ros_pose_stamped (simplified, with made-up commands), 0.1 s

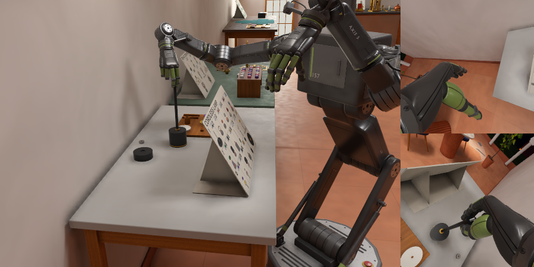R 489 -454 276, 0 1 -100, 39 92 1, 8, tips 15 34 124, 24 57 126, 7 57 125, -10 40 66, -21 39 59. L 549 215 436, 0 0 -100, -100 0 0, 96, tips 15 12 123, 21 -106 124, 4 -106 125, -13 -107 122, -28 -104 102. Base. Camera 1267 873 708, -51 -76 -40, -82 57 -3
right_pose: {position: {x: 0.4893, y: -0.4535, z: 0.2763}, orientation: {x: -0.199, y: -0.980, z: -0.003, w: 0.001}}
right_gripper: {position: 0.0082}
right_thumb: {thumb_x: 0.0151, thumb_y: 0.0342, thumb_z: 0.1243}
right_index: {index_x: 0.0236, index_y: 0.0575, index_z: 0.1257}
right_middle: {middle_x: 0.0066, middle_y: 0.0574, middle_z: 0.1254}
right_ring: {ring_x: -0.0095, ring_y: 0.0404, ring_z: 0.0661}
right_little: {little_x: -0.0213, little_y: 0.0390, little_z: 0.0595}
left_pose: {position: {x: 0.5485, y: 0.2145, z: 0.4363}, orientation: {x: 0.707, y: -0.707, z: -0.001, w: 0.000}}
left_gripper: {position: 0.0960}
left_thumb: {thumb_x: 0.0150, thumb_y: 0.0120, thumb_z: 0.1231}
left_index: {index_x: 0.0211, index_y: -0.1056, index_z: 0.1242}
left_middle: {middle_x: 0.0040, middle_y: -0.1062, middle_z: 0.1253}
left_ring: {ring_x: -0.0126, ring_y: -0.1069, ring_z: 0.1215}
left_little: {little_x: -0.0281, little_y: -0.1044, little_z: 0.1022}
base: {forward: 0.0000, left: 0.0000, turn_left: 0.000}

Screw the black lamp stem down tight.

right_pose: {position: {x: 0.4901, y: -0.4532, z: 0.2763}, orientation: {x: -0.200, y: -0.980, z: -0.003, w: 0.001}}
right_gripper: {position: 0.0011}
right_thumb: {thumb_x: 0.0151, thumb_y: 0.0356, thumb_z: 0.1243}
right_index: {index_x: 0.0236, index_y: 0.0529, index_z: 0.1257}
right_middle: {middle_x: 0.0066, middle_y: 0.0524, middle_z: 0.1254}
right_ring: {ring_x: -0.0095, ring_y: 0.0401, ring_z: 0.0659}
right_little: {little_x: -0.0212, little_y: 0.0390, little_z: 0.0595}
left_pose: {position: {x: 0.5491, y: 0.2147, z: 0.4360}, orientation: {x: 0.707, y: -0.707, z: -0.001, w: 0.000}}
base: {forward: -0.0001, left: -0.0001, turn_left: 0.000}
